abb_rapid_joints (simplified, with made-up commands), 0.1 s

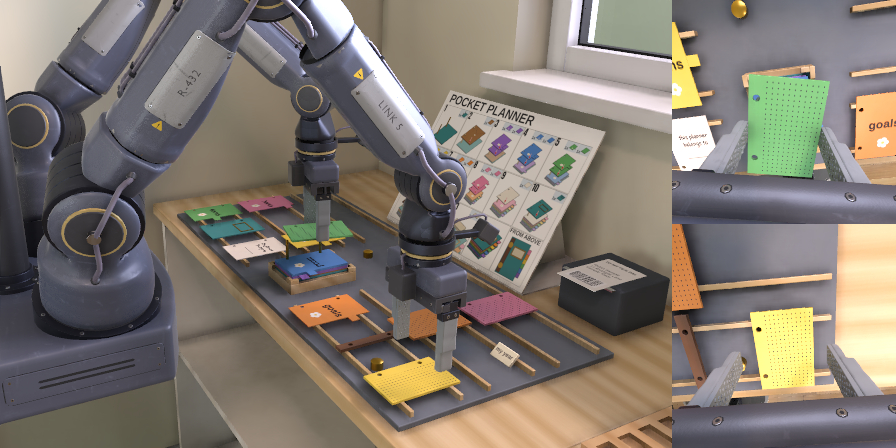R joints 15 29 -10 106 -22 39 -6, 419 -364 69, 0 0 -100, 1 -100 0, 83. L joints -29 47 0 94 -23 51 33, 452 -1 105, 0 1 -100, -21 -98 -1, 69. Torso joints 480. Base. Camera -88 -1059 552, 45 82 -35, 88 -48 1
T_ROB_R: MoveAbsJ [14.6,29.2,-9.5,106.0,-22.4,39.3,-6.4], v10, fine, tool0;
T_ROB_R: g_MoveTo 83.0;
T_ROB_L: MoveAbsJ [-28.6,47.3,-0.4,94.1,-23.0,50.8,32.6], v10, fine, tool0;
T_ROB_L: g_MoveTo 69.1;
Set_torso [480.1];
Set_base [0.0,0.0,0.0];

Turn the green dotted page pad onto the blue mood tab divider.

T_ROB_L: MoveAbsJ [-30.2,47.0,-2.5,95.1,-21.1,49.9,39.8], v100, fine, tool0;
T_ROB_L: g_MoveTo 61.1;
Set_base [0.0,-0.1,0.0];
